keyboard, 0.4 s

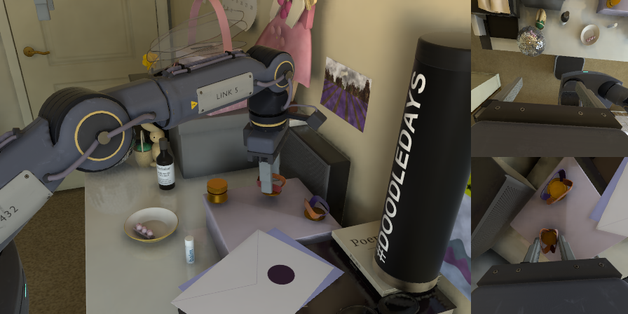R 68 419 683, 7 100 6, -36 8 -93, 36. L -368 129 844, 0 100 0, 31 0 -95, 110. Camera 539, 0 48 88, 100 0 0

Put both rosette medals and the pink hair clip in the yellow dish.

R> a11 r34 s4 x9
